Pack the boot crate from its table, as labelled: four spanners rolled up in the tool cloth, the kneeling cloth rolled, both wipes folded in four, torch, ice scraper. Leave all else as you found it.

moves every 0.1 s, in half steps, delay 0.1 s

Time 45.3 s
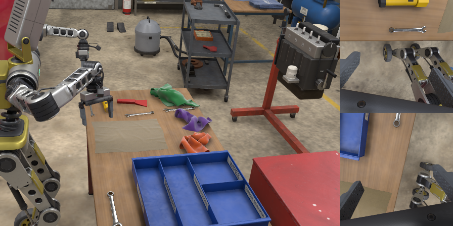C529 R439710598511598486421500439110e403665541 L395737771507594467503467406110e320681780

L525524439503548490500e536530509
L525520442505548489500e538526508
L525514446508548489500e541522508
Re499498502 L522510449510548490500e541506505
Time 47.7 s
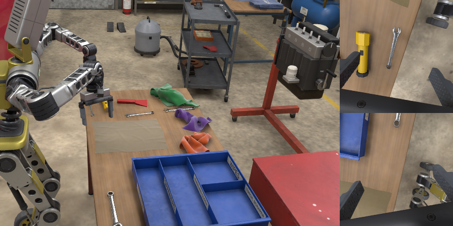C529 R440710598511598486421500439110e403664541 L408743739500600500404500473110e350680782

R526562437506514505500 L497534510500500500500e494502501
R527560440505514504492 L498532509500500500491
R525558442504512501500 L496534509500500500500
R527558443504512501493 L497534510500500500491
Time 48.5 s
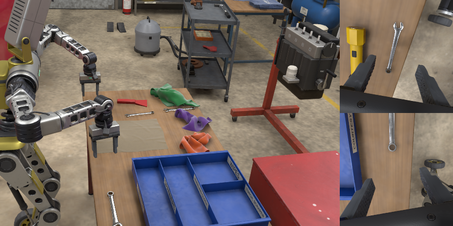C529 R451736573504600493410501456072e393681532 L407757744500600500404500473064e349683782

R525556442506512502500 L499534512
R525558442506512502492 L499534512500498500491
R525558442504514501500 L497534510
R524558443504514501493 L498534509500500500497
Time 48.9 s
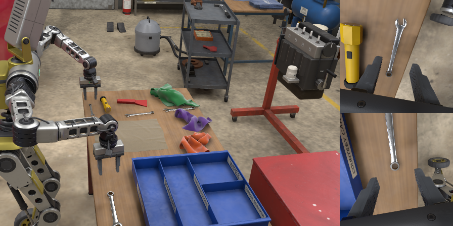C529 R456748560502600497406501465057e390684531 L406764746500600500404500472045e348685782

R524560443505512504500 L500534507
R525564446505512504496 L502536504500500500497
R518572466 L502536501
R507580490501502498496 L500536500500500500497
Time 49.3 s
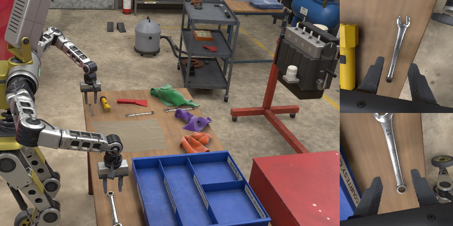C529 R461762548500600500403500474046e393685532 L407772748500600500404500472039e350687782

R500584500 L500536500
R500580500e523522512 L499532502e505506496
R500552500 L500520500e508500499
hold
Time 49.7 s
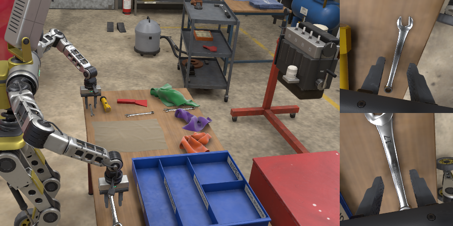C529 R461779548500600500403500474042e399688535 L406779748500600500404500472036e353689781

hold
hold
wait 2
R501502498500500500503 L500500500500500500503
R501504498 L502502501
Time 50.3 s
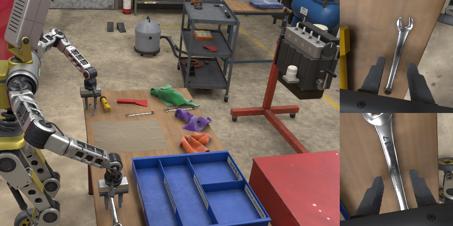C529 R461779548500600500403500474042e400688535 L406780748500600500404500473036e353689781

R500506500497500500497 L502504501500500500495
R500506500 L501506498
R500506500 L501506498
R501506498 L501504498
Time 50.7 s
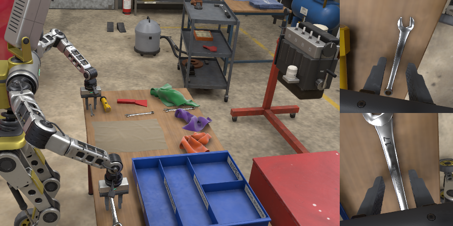C529 R461780548500600499403500474039e401688536 L407780748500600500404500473033e354689781

R501506498 L503504500
R501506498 L503506500
R500506500500502500497 L501506498501502498503
R500506500 L498504499
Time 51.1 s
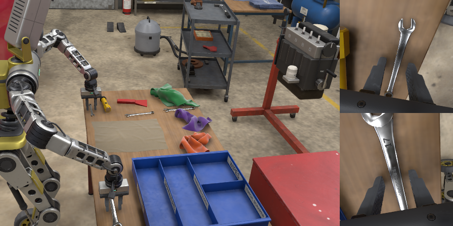C529 R461782548500600499403500474039e401689536 L407781747500600500404500473033e355690781

R500506500 L498504499500500500495
R500506500 L500506500
R500500500 L500500500
hold
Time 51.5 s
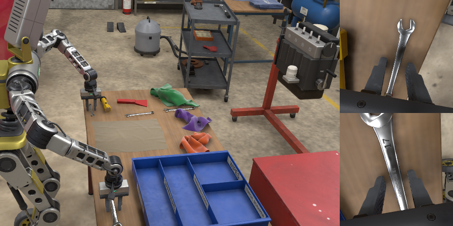C529 R461782548500600499403500475036e402689536 L407782747500600500404500473031e355690781

hold
hold
hold
hold
R500500500500500500490 L500500500500500500490
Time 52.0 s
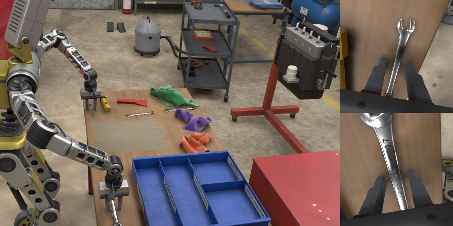C529 R461782548500600499403500475036e401689536 L407782747500600500404500473031e355690781

L500502500
R500500500500500500474 L500502500500500500480
L500502500
hold
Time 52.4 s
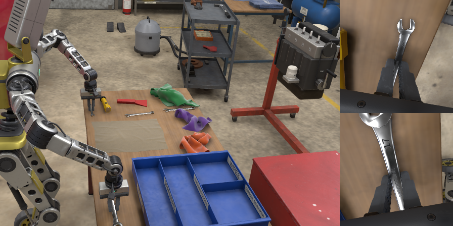C529 R461782548500600499403500475017e401689536 L407782747500600500404500473010e355690781

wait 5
R500470500 L500492500
R500438500500498500500 L500482500
R500420503 L500476500
R499420504 L501476498
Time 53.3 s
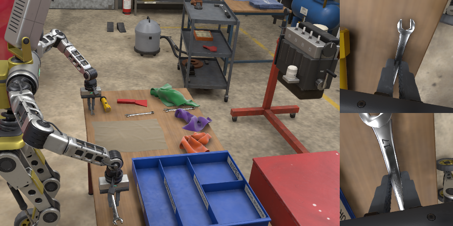C529 R461774548500600499403500474017e399688535 L407780747500600501404500473010e354690781

R498420506 L503476500
R497426510 L503478500
R494450535 L501478498
R492474561 L501476498
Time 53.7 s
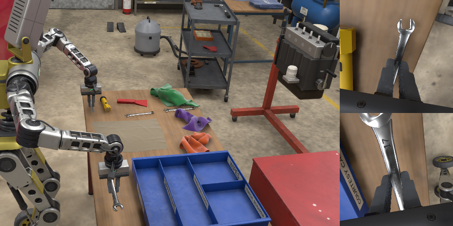C529 R461758550500600499403500474017e393686532 L407775747500600501404500473010e352688781

R490484575500500500500 L503476500
R489486576 L503476500499502502500
R489486576503502500500e521490513 L501476498
R490488577502502501500e527488515 L500476497
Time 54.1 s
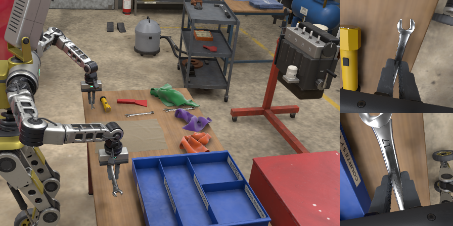C529 R459755565500600499403500475017e395685533 L408770747500600500403500474010e351687782

R490488577500502500500e530488517 L501478496
R490488577500502500500e532486521 L504478498
R490486577 L509482494
R490486577 L514486491
